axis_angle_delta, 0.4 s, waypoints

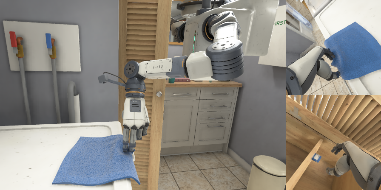R 399 -345 1170, 99 -3 -12, 3 100 -1, 59, tips 15 10 124, 24 84 126, 6 83 125, -10 40 66, -22 39 59. L 414 292 969, 5 -21 -98, -5 -98 21, 52, tips 15 -14 125, 23 -82 125, 6 -79 125, -10 -41 66, -21 -39 60. Camera 471 789 1256, -19 -95 -26, -98 19 4

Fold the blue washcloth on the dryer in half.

right position: 0.0 0.0 0.0; gripper: 5.9; thumb: 0.0 -0.1 0.0; index: 0.0 0.0 0.0; middle: 0.0 0.0 0.0; ring: 0.0 0.0 0.0; little: 0.0 0.0 0.0
left position: 0.0 -0.6 -0.2; rotation: -0.72 0.61 -0.32 0.1; gripper: 5.1; thumb: 0.0 0.1 0.0; index: 0.1 0.2 0.1; middle: 0.0 -0.1 0.0; ring: 0.0 0.0 0.0; little: 0.1 0.0 -0.1
